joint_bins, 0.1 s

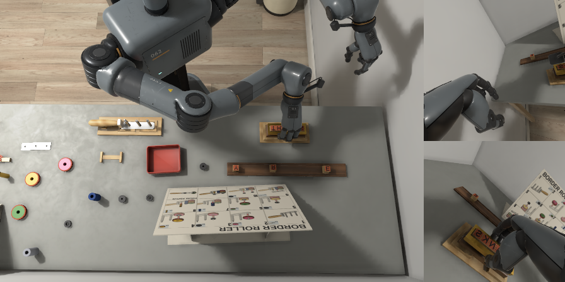R joints 100 -3 -92 75 72 -97 131, 495 204 58, -2 -4 -100, 83 -56 1, 35, tips 17 23 123, 26 74 125, 6 74 124, -15 73 121. L joints -36 80 44 124 78 -65 22, 461 476 181, 2 -1 -100, -100 -4 -2, 19, tips 17 -22 124, 26 -71 125, 6 -44 75, -13 -40 66. Torso joints 588. Base. Camera 616 -199 1107, -22 14 -97, 57 82 -1

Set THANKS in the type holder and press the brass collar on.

128 128 128 129 128 128 129 53 128 128 128 128 128 128 128 128 128 128 128 128 128 128 128 128 128 128 128 51 128 128 128 128 128 128 128 128 128 128 128 128 128 128 128 128
